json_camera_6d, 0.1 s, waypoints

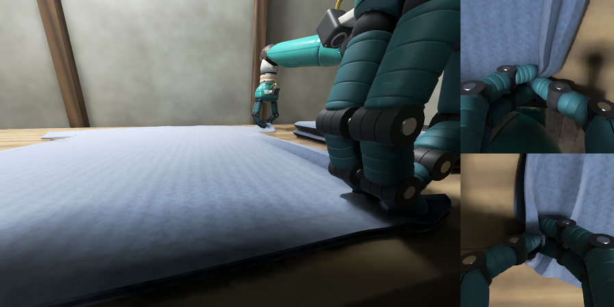R 132 -110 595, -4 97 26, -98 2 -21, 0, tips 0 -5 141, 12 6 143, -12 7 144. L 106 20 98, -3 97 25, 98 -2 21, 0, tips 0 4 141, 12 -8 144, -12 -8 144. Base. Head -25 15. Camera 881, 0 -97 -26
{"right": {"position": [0.132, -0.110, 0.595], "rotation": [0.208, 0.260, -0.943, -0.977, 0.018, -0.211], "gripper": 0.000, "thumb": [0.000, -0.005, 0.141], "index": [0.012, 0.006, 0.143], "middle": [-0.012, 0.007, 0.144]}, "left": {"position": [0.106, 0.020, 0.098], "rotation": [-0.205, -0.251, 0.946, 0.978, -0.023, 0.206], "gripper": 0.000, "thumb": [0.000, 0.004, 0.141], "index": [0.012, -0.008, 0.144], "middle": [-0.012, -0.008, 0.144]}, "base": [0.000, 0.000, 0.000], "head": [-0.437, 0.260]}

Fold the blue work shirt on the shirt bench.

{"right": {"position": [0.132, -0.107, 0.596], "rotation": [0.209, 0.256, -0.944, -0.977, 0.019, -0.211], "gripper": 0.000, "thumb": [0.000, 0.014, 0.129], "index": [0.012, -0.011, 0.135], "middle": [-0.012, -0.011, 0.135]}, "left": {"position": [0.105, 0.023, 0.100], "rotation": [-0.203, -0.248, 0.947, 0.979, -0.022, 0.204], "gripper": 0.000, "thumb": [0.000, -0.016, 0.129], "index": [0.012, 0.010, 0.136], "middle": [-0.012, 0.011, 0.134]}, "base": [0.000, 0.000, 0.000], "head": [-0.433, 0.270]}
